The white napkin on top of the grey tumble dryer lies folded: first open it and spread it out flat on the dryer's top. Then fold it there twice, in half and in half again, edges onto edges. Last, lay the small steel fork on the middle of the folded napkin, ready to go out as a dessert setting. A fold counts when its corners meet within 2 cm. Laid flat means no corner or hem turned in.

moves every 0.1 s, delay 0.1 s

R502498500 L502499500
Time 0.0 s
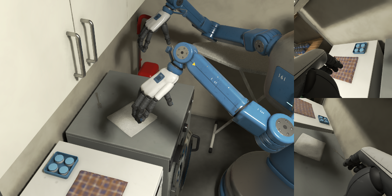C541 R516737646499600500411499454136t521485675i530648677m506649678r482650673l460647646e610749710 L510725497500600500589500547136t521516675i530351677m506351678r482350673l460353646e618706443

Ri499500500m500497500
Ri497500500m500473498r500485502l500497502
Ri494500500m501438479r501441491l502469509
Ri493500499m502425446r502417458l509424494
Rm503449441r503434425l510416453
Rm502480460r502472437l506450436
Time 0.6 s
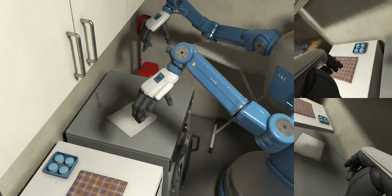C541 R516737646500600500411499454108t521484675i524647677m507581651r483585658l464604654e609749710 L510725497500600500589500546136t521516675i530351677m506351678r482350673l460353646e618706443

Rm501496486r501496470l501489454
Rm500499491l500502481
R501499499r500500497
R499502493500497500500l501500497 L506501498500502500500
R494507483500493500500l501501498 L513505497500504500500
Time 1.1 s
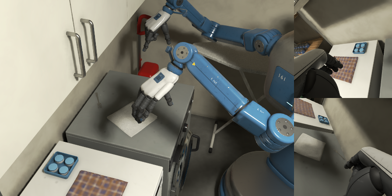C541 R516737646499600500411499454097t521484675i522643678m509562608r485557596l469555587e609749710 L510725497500600500589500546136t521516675i530351677m506351678r482350673l460353646e618706443

R490512473500490500500 L519509496500506500500
R488515467500488501500 L523511495501508500500
R485517461499485501500 L527513495501510500500
R482520455499483501500 L531515494501511500500
R485518461499485501500 L527514495501510499500
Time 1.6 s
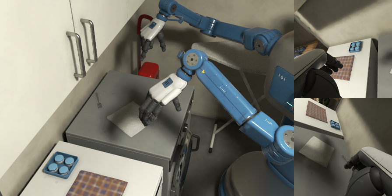C541 R509745632500600501422501437097t521484675i522643678m509562606r485557594l470556585e605739710 L520731495499600499594501535136t521516675i530351677m506351678r482350673l460353646e624713433

R490512474498490501500 L520510496501507499500
R493507482497493502500 L514506498500505499500
R494507484497494502500 L512504499500504499500
R494507484497494502500e498442497 L512504498500504499500
R494506483498494502500e493452491 L513505497501504499500
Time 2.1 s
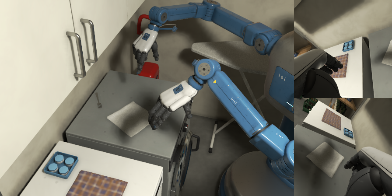C541 R503752617501600502437502422097t521484675i522643678m509562606r485557594l470556585e601709712 L530736494499600499598501522136t522516675i530351677m506351678r482350673l460353646e631720424

R495508481498493501500 L514506497501505499500
R493508479498493501500 L514507497500505500500
R492509478498492501500 L515507497500505500500e510506490
R492510477498492501500 L516507497500506499500
R492510477498492501500 L517507497501506499500
